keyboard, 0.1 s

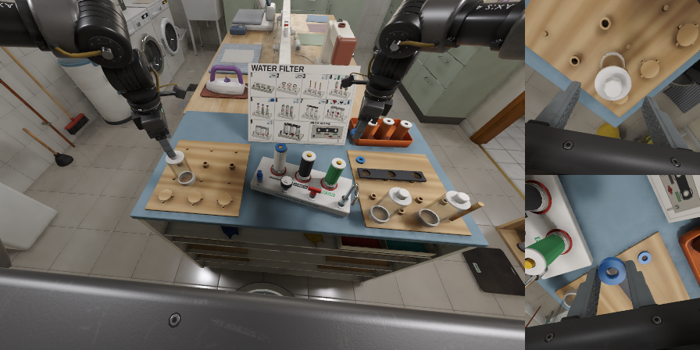R 301 396 466, 0 100 0, 41 0 91, 32. L -279 395 409, 0 100 0, 42 0 -91, 77. Camera 1466, 0 80 60, 100 0 0

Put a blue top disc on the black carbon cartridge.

R> a19 r1 s8 q1 x32
